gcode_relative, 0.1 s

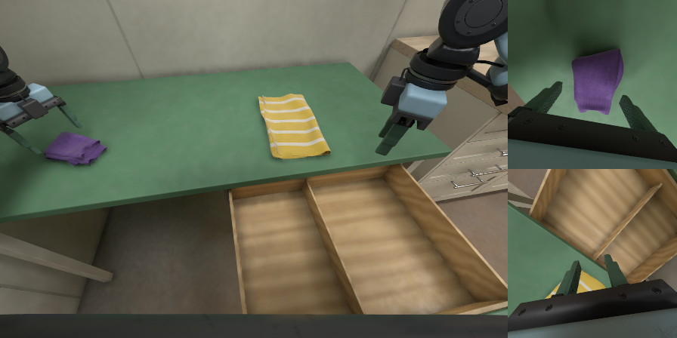R 496 -262 982, 0 0 -100, -88 48 0, 44. L 614 546 890, 0 0 -100, 92 -40 0, 106. Base. Head 0 51. Camera 210 0 1243, 63 0 -78, 0 -100 0

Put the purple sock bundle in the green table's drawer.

T2 G91 G1 X0.6 Y-1.5 Z-8.0
